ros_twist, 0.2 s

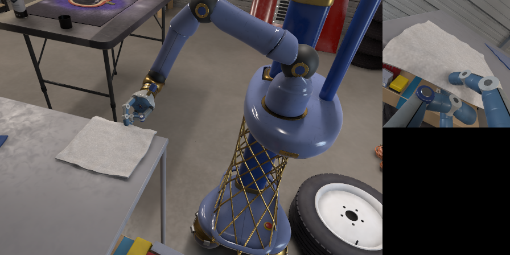R 306 -476 946, 98 1 -18, 1 -100 0, 21, tips 0 28 102, 11 6 143, -12 7 143. Camera 914 -133 1535, -74 -17 -65, -28 96 7

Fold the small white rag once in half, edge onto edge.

twist: {linear: {x: 0.000, y: 0.000, z: 0.000}, angular: {x: 0.00, y: 0.00, z: 0.00}}
gripper: {position: 0.001}
thumb: {thumb_x: 0.000, thumb_y: -0.005, thumb_z: -0.002}
index: {index_x: -0.017, index_y: -0.013, index_z: -0.007}
middle: {middle_x: 0.019, middle_y: -0.011, middle_z: -0.010}
